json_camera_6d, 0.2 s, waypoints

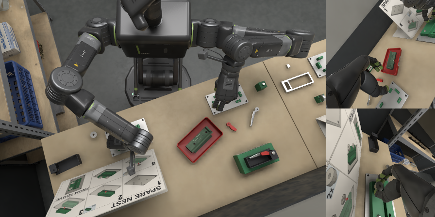R -184 159 942, -1 24 97, -99 -14 3, 22, tips 15 26 125, 24 62 126, 7 64 125, -10 43 56, -22 42 51. L 204 -43 851, 0 23 97, 9 -97 23, 52, tips 15 -13 124, 23 -80 125, 6 -81 125, -10 -41 66, -21 -39 59. Base. Camera 1009, 0 -23 -97
{"right": {"position": [-0.184, 0.159, 0.942], "rotation": [-0.142, 0.961, -0.236, -0.990, -0.140, 0.027], "gripper": 0.022, "thumb": [0.015, 0.026, 0.125], "index": [0.024, 0.062, 0.126], "middle": [0.007, 0.064, 0.125], "ring": [-0.010, 0.043, 0.056], "little": [-0.022, 0.042, 0.051]}, "left": {"position": [0.204, -0.043, 0.851], "rotation": [-0.996, -0.086, 0.018, 0.088, -0.969, 0.230], "gripper": 0.052, "thumb": [0.015, -0.013, 0.124], "index": [0.023, -0.080, 0.125], "middle": [0.006, -0.081, 0.125], "ring": [-0.010, -0.041, 0.066], "little": [-0.021, -0.039, 0.059]}, "base": [0.000, 0.000, 0.000]}

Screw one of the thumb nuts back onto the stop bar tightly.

{"right": {"position": [-0.183, 0.157, 0.942], "rotation": [-0.140, 0.964, -0.228, -0.990, -0.137, 0.030], "gripper": 0.022, "thumb": [0.015, 0.025, 0.125], "index": [0.024, 0.063, 0.126], "middle": [0.007, 0.065, 0.125], "ring": [-0.010, 0.043, 0.056], "little": [-0.021, 0.041, 0.051]}, "left": {"position": [0.204, -0.044, 0.851], "rotation": [-0.996, -0.086, 0.019, 0.088, -0.969, 0.230], "gripper": 0.052, "thumb": [0.015, -0.013, 0.124], "index": [0.023, -0.080, 0.125], "middle": [0.006, -0.081, 0.126], "ring": [-0.010, -0.041, 0.067], "little": [-0.021, -0.039, 0.059]}, "base": [0.000, 0.000, 0.000]}
